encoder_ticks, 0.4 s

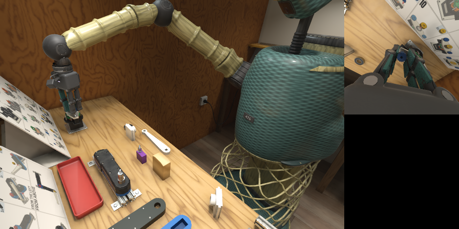R joints 129 24 34 71 -43 -72 -19, 910 -264 129, 0 -1 -100, 66 -76 1, 22. Torso joints 454. Base. Camera 814 501 485, -37 -79 -49, -92 40 4
3510,2316,2432,2860,1557,1223,1833,22,454,0,0,2048

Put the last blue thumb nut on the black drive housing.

3507,2316,2429,2864,1556,1231,1835,0,454,0,0,2048
